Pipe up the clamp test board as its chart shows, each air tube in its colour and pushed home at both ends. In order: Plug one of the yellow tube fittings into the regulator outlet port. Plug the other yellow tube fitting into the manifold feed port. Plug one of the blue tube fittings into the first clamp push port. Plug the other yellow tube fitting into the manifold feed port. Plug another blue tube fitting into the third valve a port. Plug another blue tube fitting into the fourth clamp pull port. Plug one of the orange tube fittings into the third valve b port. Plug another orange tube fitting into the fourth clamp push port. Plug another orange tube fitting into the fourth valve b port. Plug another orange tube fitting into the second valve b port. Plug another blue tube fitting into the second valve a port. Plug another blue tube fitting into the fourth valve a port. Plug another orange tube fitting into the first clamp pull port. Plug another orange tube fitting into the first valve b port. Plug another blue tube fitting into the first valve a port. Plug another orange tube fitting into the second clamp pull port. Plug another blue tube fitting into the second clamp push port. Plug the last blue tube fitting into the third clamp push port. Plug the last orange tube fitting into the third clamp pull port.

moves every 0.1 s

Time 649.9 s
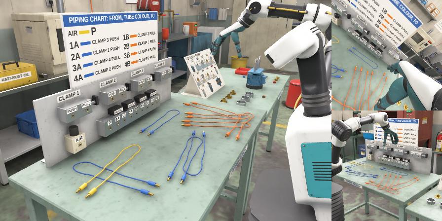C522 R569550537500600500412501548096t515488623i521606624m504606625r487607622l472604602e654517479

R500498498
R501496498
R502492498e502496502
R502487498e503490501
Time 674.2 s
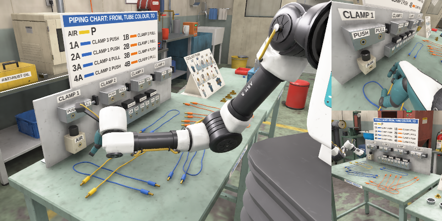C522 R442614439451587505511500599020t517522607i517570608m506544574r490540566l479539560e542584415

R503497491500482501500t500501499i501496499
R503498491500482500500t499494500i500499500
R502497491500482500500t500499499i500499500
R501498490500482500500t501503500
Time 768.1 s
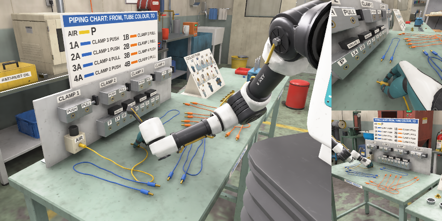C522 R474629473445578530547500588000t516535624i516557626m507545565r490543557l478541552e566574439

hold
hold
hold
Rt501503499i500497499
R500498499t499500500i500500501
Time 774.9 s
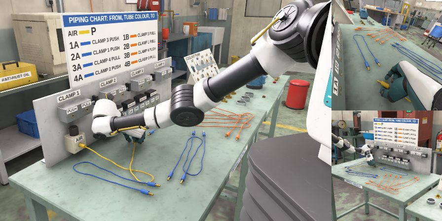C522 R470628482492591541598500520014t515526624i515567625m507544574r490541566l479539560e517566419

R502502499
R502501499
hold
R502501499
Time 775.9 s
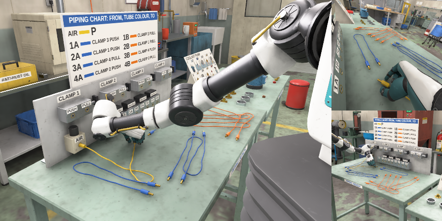C522 R470629482491591541598501520011t516528624i515565625m507544574r490541566l479539560e516565419

Ri500495500
R504501499t499505500i500495500
Rt499506500i501495500
Rt499506500i501494500
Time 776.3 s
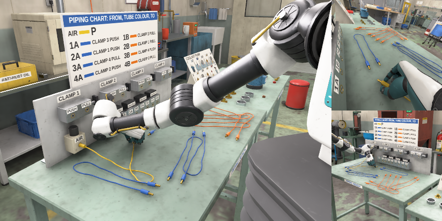C522 R470629482490591541598501521005t516531625i516559626m507544574r490541566l479539560e517566419

Rt499507499i501495500
Rt498508499i500496500
Rt499507498i501496499
Rt499512496i501490496m500500498r500500498l500500498
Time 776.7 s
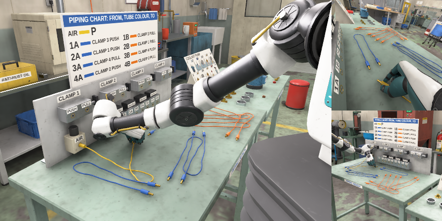C522 R470629482491591541598501520001t517534626i516557626m507544574r490541566l479539560e517566419

Rt500516494i503485494m500500497r500500497l501500497
Rt500517494m500500497
Rt500517494i503485494m500500497r500500497l501501497
Rm500500497r500500497
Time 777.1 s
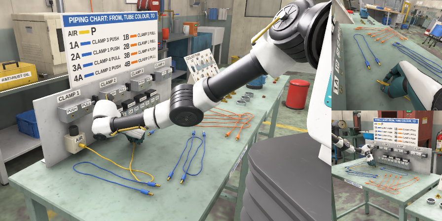C522 R470629482491591541598501520000t517535625i517556626m507544571r490541562l479539557e517566419

Rm500500497l501500498
Rm500500497r500500497l500500498
hold
Rm500500497r500501497l500500498
hold
R503500498m500500497l500501498
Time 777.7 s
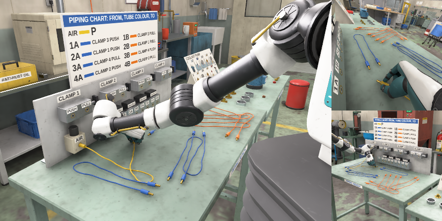C522 R470629482491591541598501520000t517535625i518556626m507544565r491541558l479540553e517566419

R503499498m500501498r499501499
hold
R503498499
R503497499m500500499r500501499l500501499
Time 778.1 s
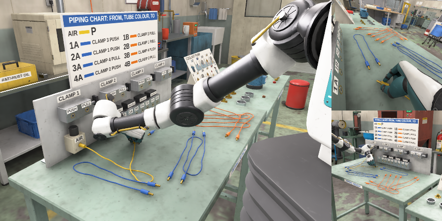C522 R470629482491591541598500520000t517535625i518556626m507545563r490542557l478541552e517566419

R502496499
R502496498t501512497i500489496r500501499
R502495498t503508498i500493497
Rm500500501r500500501l500500501
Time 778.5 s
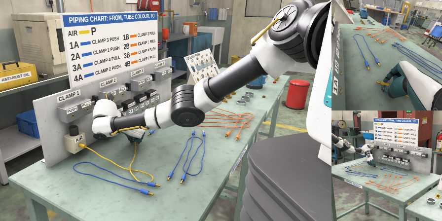C522 R470628482491591541598500520000t515535625i516556626m507545563r490543556l478542551e518566420

Ri501493498m500500502
hold
hold
R502498498500496500500
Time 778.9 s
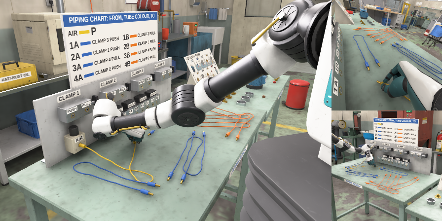C522 R470628482491591541598500520000t517537624i517555625m507545564r490543557l478542552e518566420

R504499496500492500500t500505499i501493498r500500501l501499501
R506499495500488500500
R508499493499486500500m500500501
R508499493499484500500t499506498r500499501l500500501
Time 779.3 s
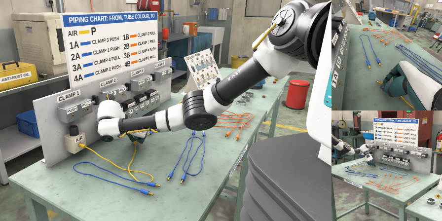C522 R472627480485591539594500535000t518538625i517553625m507545565r490543558l478541553e529572424

R508499493500483500500m500499502
R507500493500483500500t498507498r500499502l500500501
R507500493500483500500m500500502l501500501
R507500493499484500500t497506498
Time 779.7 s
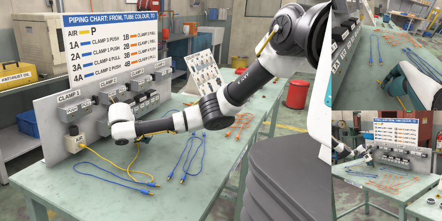C522 R474627478476591535583500556000t519540624i517551625m507544567r490541560l478541554e542575431

R506500494499484500500
R506500494500485500500t497506498i501494498
R505500494500487500500t498507497i501493497m500500499r500500499
R505501494499490499500t498508497i501492497r500501499l500500499
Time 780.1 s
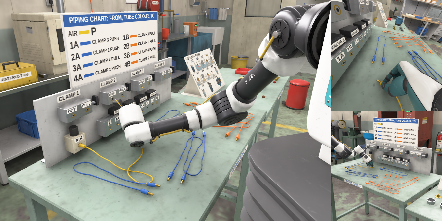C522 R476627476469590529570500572000t518541624i517551625m507544567r490541560l479541554e552574437

R503501496499492499500t498509496i501491496m500500498r500501498
R502502497t499511496i502490496m500500498l500500498
R501504498499498499500
Rt498512496m500500498r500501498l500501498
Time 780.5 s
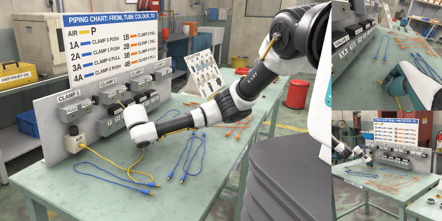C522 R476627475468591527565500576000t518541623i517551625m507544565r490542558l479541553e555573439

hold
R500504499499500499500
hold
R501504499
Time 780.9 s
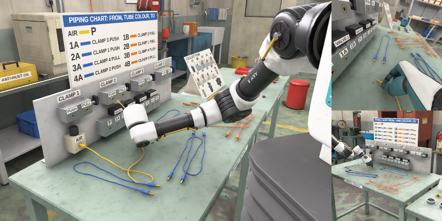C522 R476627475468591526564500577000t519542624i517551625m507544564r490543556l478542551e554573439

R501504499498500498500t498509496i501490496m500501499r499500499
R500505500496500495500t498508497i501491497
R500505500493500492500i501492497
R499505500491500489500t497508497i501493497
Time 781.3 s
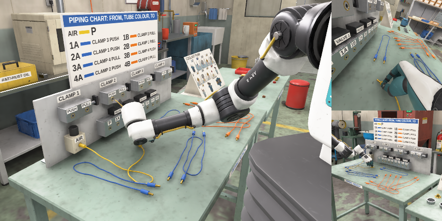C522 R476627475473594522564500577000t519541624i517551625m507545563r490543556l478542551e552572439

R499505500490500488500t497507497i501494497
R499506500489500488500
R499507500489500488500t497507498i501494498
R499507499490500489500
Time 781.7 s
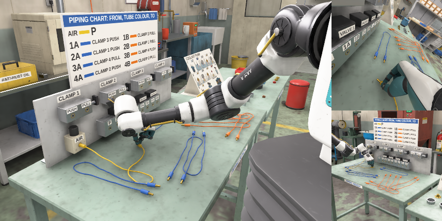C522 R476627475486598511564501577000t519540624i517551624m507545563r489543556l478542551e544571437

R499508499492500490500
R500508499493500491500t498505498i501496498m500499501r500500501l500500501
R501509498495500494500
hold
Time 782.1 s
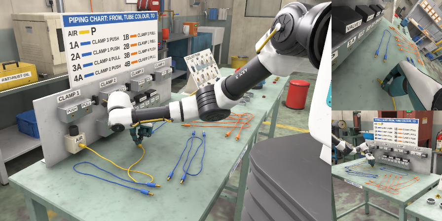C522 R475627476499600501564500576000t518540624i517551624m507545564r490543557l478542551e537570434

Rm500500502r500499501l501499501
hold
hold
R502507497498503499500t497504499i500497499r500500501l500500501
R503505496498506499500t497499500i499502500m500499503r500500503l500500503
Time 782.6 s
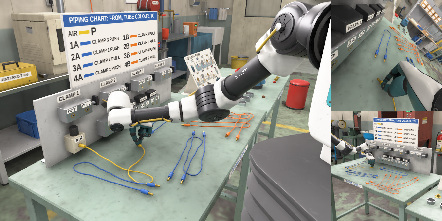C522 R475627476499600500565500576000t518540623i517551624m507545566r490542558l478541552e537570434

R503505496499509499500t497493501i499509501m499499504r500499504l500499503
R502505496499509499500t497491501i499511501r501497505l501498506
R502505496499507499500t496490501i498511501m500500502
R503504497500504499500t496492501i499505501m500500502r500499503
